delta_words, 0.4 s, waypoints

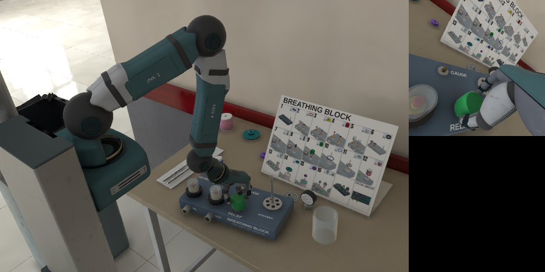R 6 899 1002, 0 100 0, 93 0 37, 30, tips 16 14 125, 14 75 126, 6 44 69. Base. Camera 996, -6 54 84, 99 12 0

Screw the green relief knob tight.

R right 0 tipaway 0 close 5t477505500i522495500m500500499
